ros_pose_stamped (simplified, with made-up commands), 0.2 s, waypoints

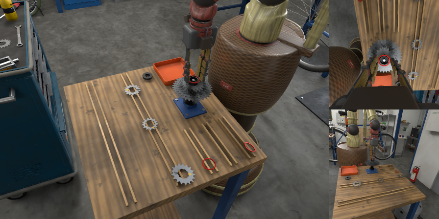R 440 -7 151, 0 0 -100, 93 -37 0, 40. Base. Camera 1000 391 668, -51 -48 -71, -71 71 3
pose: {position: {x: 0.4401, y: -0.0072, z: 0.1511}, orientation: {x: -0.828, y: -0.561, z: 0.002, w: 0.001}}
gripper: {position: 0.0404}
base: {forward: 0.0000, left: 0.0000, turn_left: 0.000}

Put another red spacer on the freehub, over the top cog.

pose: {position: {x: 0.4396, y: -0.0073, z: 0.1458}, orientation: {x: -0.828, y: -0.561, z: 0.001, w: -0.001}}
gripper: {position: 0.0346}
base: {forward: 0.0002, left: 0.0000, turn_left: 0.000}
